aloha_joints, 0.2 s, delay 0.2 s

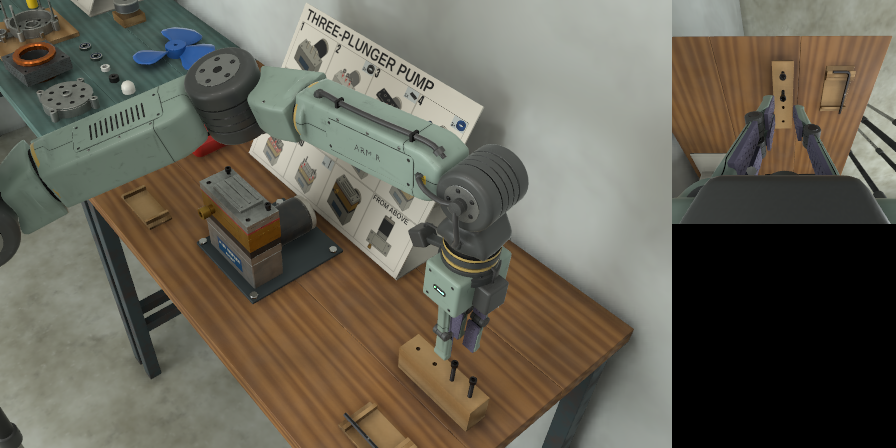R joints 10 106 91 69 -106 -95 7, 661 -438 129, 0 0 -100, -100 -6 0, 24. Torso joints 617. Base. Camera 246 -791 826, 41 60 -69, 82 -57 -1
[0.170, 1.857, 1.595, 1.200, -1.851, -1.654, 0.130, 0.20, 0.617, 0.000, 0.000, 0.000]

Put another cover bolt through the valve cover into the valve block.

[0.169, 1.848, 1.597, 1.205, -1.840, -1.643, 0.128, 0.20, 0.617, 0.000, 0.000, 0.000]
